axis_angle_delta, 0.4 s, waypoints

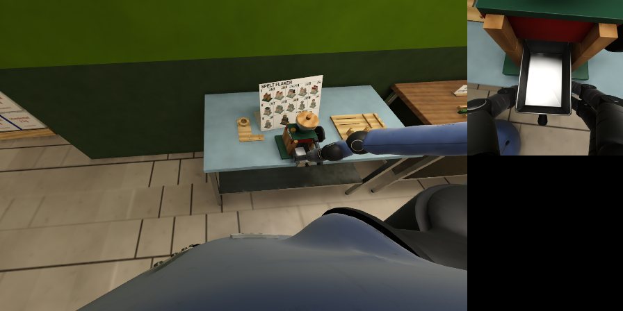R 551 -524 58, 45 -3 -89, -7 -100 0, 83, tips 0 -55 177, 15 51 178, -15 51 178. Base. Camera 123 -25 892, 53 -11 -84, -20 -98 -1

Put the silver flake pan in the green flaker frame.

position: 1.0 -0.1 0.0; rotation: -0.19 -0.97 0.15 0.1; gripper: 6.9; thumb: 0.0 2.9 -0.5; index: 0.0 -2.5 -0.4; middle: 0.0 -2.4 -0.3
base: 0.0 0.0 0.0
